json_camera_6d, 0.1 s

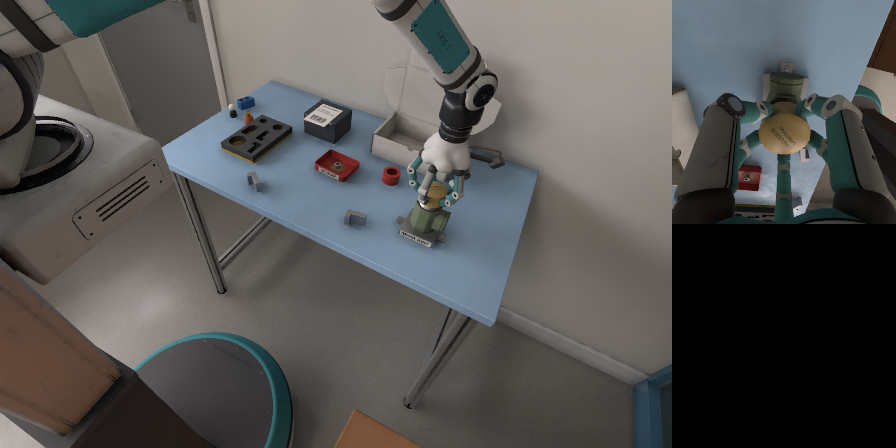R 225 -75 805, -5 67 74, -98 12 -17, 54, tips 0 -34 146, 34 -11 146, 21 28 146, -21 28 146, -33 -11 146. Base. Camera 667, 5 -67 -74
{"arm": {"position": [0.225, -0.075, 0.805], "rotation": [0.202, 0.730, -0.653, -0.978, 0.117, -0.172], "gripper": 0.054, "thumb": [0.000, -0.034, 0.146], "index": [0.034, -0.011, 0.146], "middle": [0.021, 0.028, 0.146], "ring": [-0.021, 0.028, 0.146], "little": [-0.033, -0.011, 0.146]}, "base": [0.000, 0.000, 0.000]}

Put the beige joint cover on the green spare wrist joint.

{"arm": {"position": [0.225, -0.072, 0.809], "rotation": [0.202, 0.730, -0.653, -0.978, 0.117, -0.172], "gripper": 0.039, "thumb": [0.000, -0.022, 0.141], "index": [0.016, -0.006, 0.139], "middle": [0.010, 0.012, 0.139], "ring": [-0.010, 0.014, 0.139], "little": [-0.015, -0.005, 0.139]}, "base": [0.000, 0.000, 0.000]}
